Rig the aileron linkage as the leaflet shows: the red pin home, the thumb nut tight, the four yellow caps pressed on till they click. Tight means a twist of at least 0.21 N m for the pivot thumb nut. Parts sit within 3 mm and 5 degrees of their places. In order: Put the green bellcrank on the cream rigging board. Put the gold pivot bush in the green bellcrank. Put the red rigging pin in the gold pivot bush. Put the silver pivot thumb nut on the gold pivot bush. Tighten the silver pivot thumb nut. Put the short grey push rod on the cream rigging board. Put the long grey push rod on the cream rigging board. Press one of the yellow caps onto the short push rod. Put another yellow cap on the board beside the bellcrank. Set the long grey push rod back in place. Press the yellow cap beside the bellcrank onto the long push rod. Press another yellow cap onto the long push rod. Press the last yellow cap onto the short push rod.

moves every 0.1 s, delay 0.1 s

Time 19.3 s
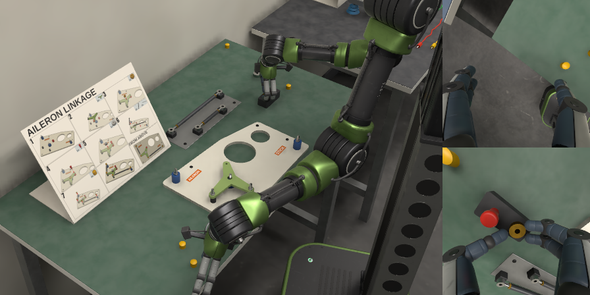C542 R547809667501600494517494402021t500481629i512519631m488519631e631735630 L496791461472594482507520598126t500575645i512426647m488426647e578732508

Rt500505500i500495500m500495500
Rt500501500i500499500m500499500
Rt500506496i500495497m500495497
Rt500513491i500490494m500490494
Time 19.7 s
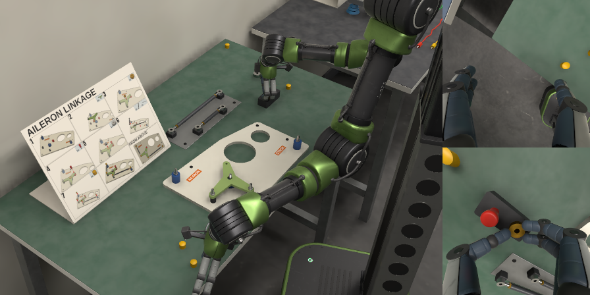C542 R547809667501600494517494402016t500484629i512517631m488516631e631735630 L496791461472594482507520598126t500575645i512426647m488426647e578732508

Rt500516488i500487492m500487492
Rt500514490
Rt500515491i500486493m500486493
hold
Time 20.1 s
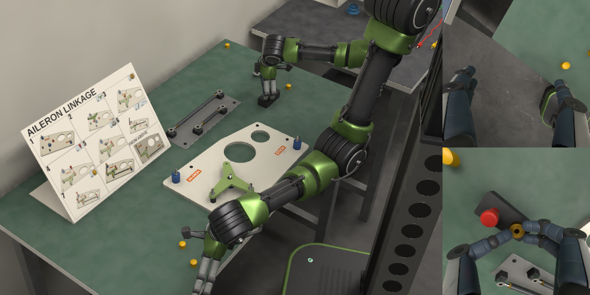C542 R547809667501600494517494402013t500486628i512517631m488516631e631735630 L496791461472594482507520598126t500575645i512426647m488426647e578732508

R501496500
R501487500
R499476492502497504500
R495467477505493510500
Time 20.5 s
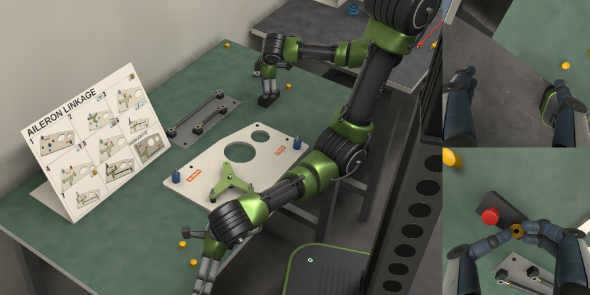C542 R547806667500600494517494402013t500486628i512516631m488515631e632735629 L496791461472594482507520598126t500575645i512426647m488426647e578732508

R491468460508488517500
R488475448510484522500
R486485441509481524500
R484492437507479522500
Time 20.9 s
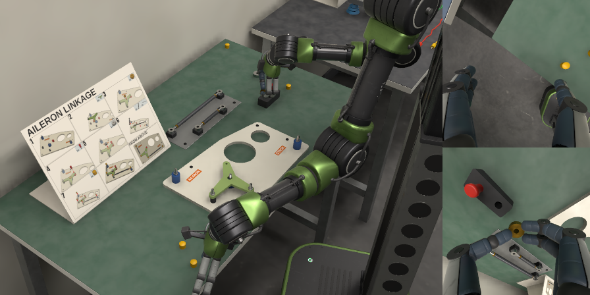C542 R542797651478598504533511406013t500485628i512516631m488515631e646732631 L497791461472594482507520598126t500575645i512426647m488426647e578732508

R482496436504477518500
R480499436502475512500
R480500436501474507500
R480500435501473503500
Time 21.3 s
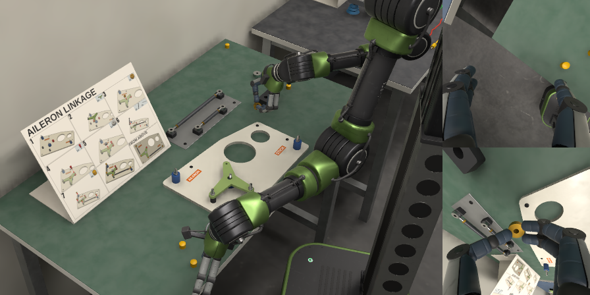C542 R535796629462592500555522419013t500485628i512516631m488515631e648732639 L496791461472594482507520598126t500575645i512426647m488426647e578732508

R481500435501473502500
R480500434502472502500
R481500435503473501500
R480499435503473500500
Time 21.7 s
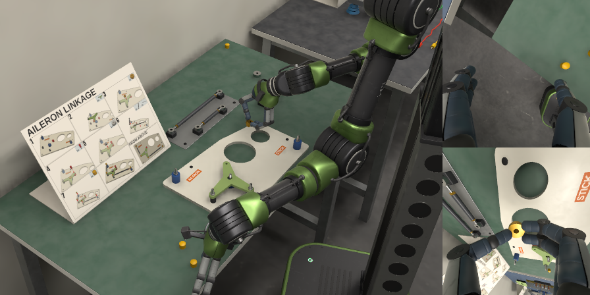C542 R529796609462592491574525438013t500485628i512516631m488515631e642733640 L496791461472594482507520598126t500575645i512426647m488426647e578732508

R479499435504474496500
R478499435506475490500
R477499435509477484500
R478498435511479479500
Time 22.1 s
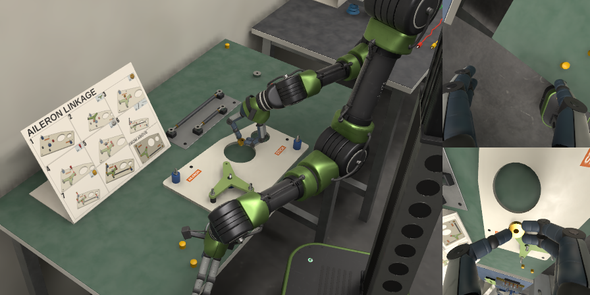C542 R521796584474596488592521468013t500485628i512516631m488515631e624735632 L497791461472594482507520598126t500575645i512426647m488426647e578732508

R480499439511482478500
R482500445510485480500
R487503458507489485500t500516489i500487493m500487493
R492506474504493491500
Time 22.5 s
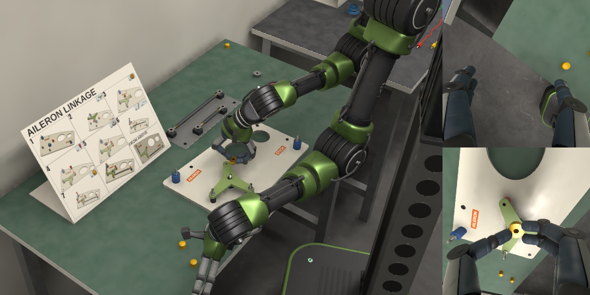C542 R515797565499600498599501487013t500485628i512516631m488515631e602731616 L496791460472594482507520598126t500575645i512426647m488426647e578732508

R498506488
R500504497
hold
hold
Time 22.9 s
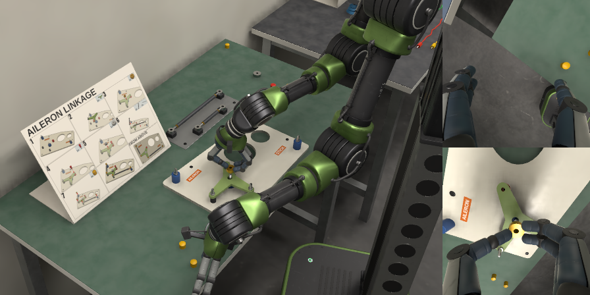C542 R515799562503600499599497490013t500485628i512516631m488515631e599730613 L497791461472594482507520598126t500575645i512426647m488426647e578732508

hold
hold
R501500500501500501500
R502501500501500503500
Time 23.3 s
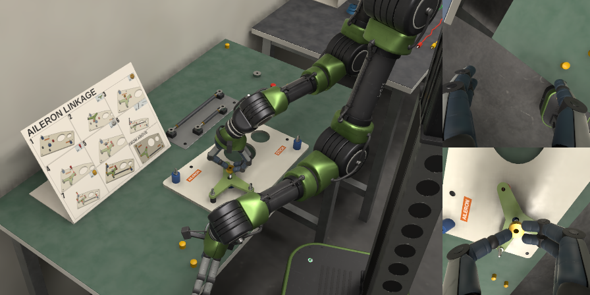C542 R514799561503600499599497490013t500485628i512516631m488515631e598730613 L496791461472594482507520598126t500575645i512426647m488426647e578732508

R502503500501500503500
R502505500
R502506500
R501506500
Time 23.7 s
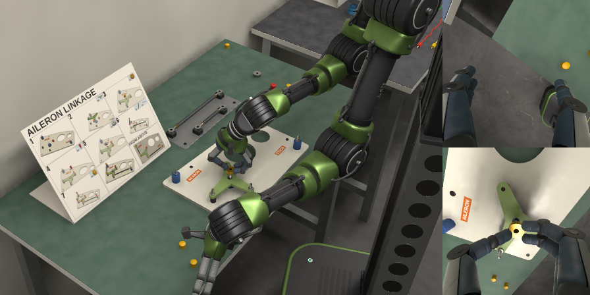C542 R515800561500600500600500490013t500485628i512516631m488515631e599730612 L497791461472594482507520598126t500575645i512426647m488426647e578732508

R501506500
R501506501
R501506501
R501506501
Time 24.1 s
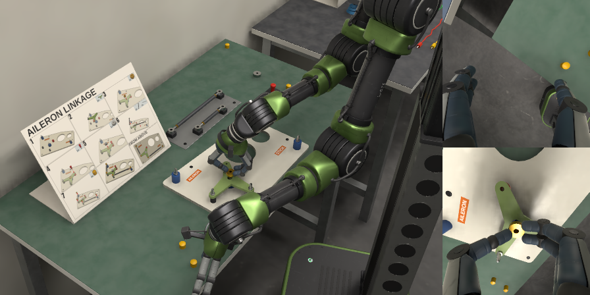C542 R515803561500600500600500490013t500485628i512516631m488515631e599730612 L496791461472594482507520598126t500575645i512426647m488426647e578732508

R500505501
R499503501
R499504501
R500507501
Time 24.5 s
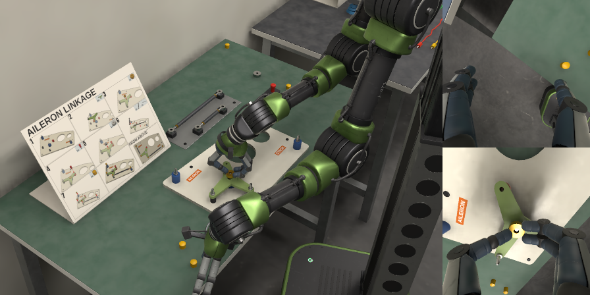C542 R514804561500600500600500490013t500486628i512516631m488516631e598729612 L497791461472594482507520598126t500575645i512426647m488426647e578732508

R501509501
R501511501
R502507500
R500500501
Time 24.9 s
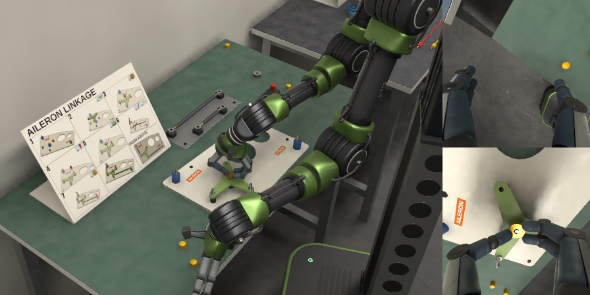C542 R514805561500600500600500490013t500486628i512517630m488516630e598729612 L497791461472594482507520598126t500575645i512426647m488426647e578732508

hold
hold
hold
hold
